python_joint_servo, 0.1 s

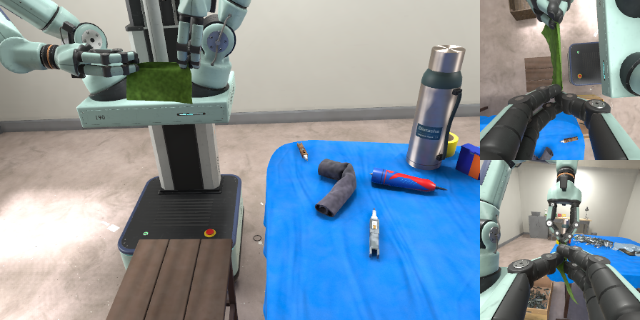R joints 36 26 45 138 58 57 -75, 392 46 1036, -3 99 -11, 100 3 0, 0, tips 0 -4 176, 15 3 177, -15 5 178. L joints -81 -12 -62 121 -41 81 3, 392 199 1030, -1 -23 -97, -100 0 0, 0, tips 0 2 175, 15 -6 179, -15 2 175. Torso joints 405. Camera 1280 391 1277, -85 -8 -52, -6 100 -7
right.servo_j([0.633, 0.453, 0.777, 2.414, 1.013, 0.987, -1.312])
right.gripper.move(0.000)
right.move_thumb(0.000, -0.004, 0.176)
right.move_index(0.015, 0.003, 0.177)
right.move_middle(-0.015, 0.005, 0.178)
left.servo_j([-1.408, -0.203, -1.078, 2.107, -0.714, 1.414, 0.059])
left.gripper.move(0.000)
left.move_thumb(0.000, 0.002, 0.175)
left.move_index(0.015, -0.006, 0.179)
left.move_middle(-0.015, 0.002, 0.175)
torso.move(0.405)

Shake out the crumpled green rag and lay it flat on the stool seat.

right.servo_j([0.658, 0.379, 0.803, 2.439, 1.039, 1.024, -1.311])
right.move_thumb(0.000, 0.021, 0.160)
right.move_index(0.015, -0.018, 0.166)
right.move_middle(-0.015, -0.017, 0.166)
left.servo_j([-1.391, -0.204, -0.991, 2.069, -0.786, 1.520, 0.093])
left.move_thumb(0.000, -0.023, 0.159)
left.move_index(0.015, 0.016, 0.166)
left.move_middle(-0.015, 0.017, 0.167)
